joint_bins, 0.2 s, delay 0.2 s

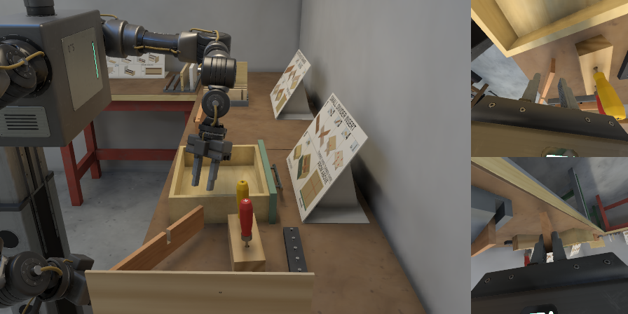R joints 27 96 -96 124 9 14 38, 266 -382 904, 41 67 -62, -85 53 0, 12. L joints 85 -2 -93 89 -70 5 60, 432 -98 974, -17 -30 -94, 86 -51 0, 36. Torso joints 805. Base. Camera 531 -995 1469, -1 91 -42, 100 2 0

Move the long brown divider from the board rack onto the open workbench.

127 125 127 125 130 128 127 0 128 128 128 128 128 128 128 84 128 128 128 128
